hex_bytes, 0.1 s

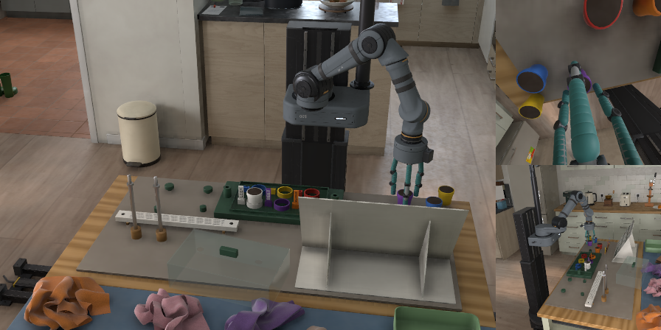R 483 1089 1763, 0 100 0, -94 0 -33, 67. Base. Camera 1141, -1 48 88, 100 2 0

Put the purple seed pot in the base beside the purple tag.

800800800800800800798800800800
